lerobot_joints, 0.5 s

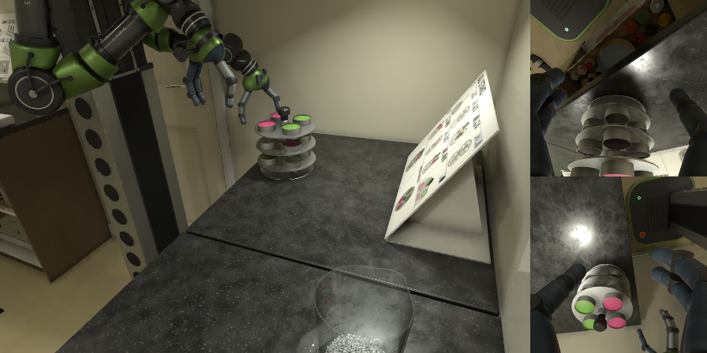R joints -40 -22 146 -27 -92 -143, 303 -97 1129, 0 0 -100, -100 9 0, 69, tips 0 -43 145, 12 43 146, -12 42 146. L joints 9 -48 129 -18 -42 -129, 249 240 968, 18 -19 -97, 71 70 0, 109, tips 0 64 146, 12 -62 147, -12 -63 147. Torso joints 814. Base. Camera 771 -762 1353, -41 78 -48, 90 43 -7
{"right_j1.pos": -40.4, "right_j2.pos": -22.2, "right_j3.pos": 145.7, "right_j4.pos": -27.4, "right_j5.pos": -92.5, "right_j6.pos": -143.0, "right_grip.pos": 54, "right_thumb_x.pos": 0.0, "right_thumb_y.pos": -43.3, "right_thumb_z.pos": 144.9, "right_index_x.pos": 11.5, "right_index_y.pos": 42.5, "right_index_z.pos": 146.5, "right_middle_x.pos": -11.5, "right_middle_y.pos": 42.5, "right_middle_z.pos": 146.3, "left_j1.pos": 8.8, "left_j2.pos": -47.8, "left_j3.pos": 128.7, "left_j4.pos": -18.5, "left_j5.pos": -41.7, "left_j6.pos": -129.2, "left_grip.pos": 87, "left_thumb_x.pos": 0.0, "left_thumb_y.pos": 63.9, "left_thumb_z.pos": 145.8, "left_index_x.pos": 11.5, "left_index_y.pos": -62.5, "left_index_z.pos": 147.0, "left_middle_x.pos": -11.5, "left_middle_y.pos": -62.8, "left_middle_z.pos": 146.9, "t1.pos": 813.7, "forward.pos": 0.0, "left.pos": 0.0, "turn_left.pos": 0.0}

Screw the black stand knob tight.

{"done": true}
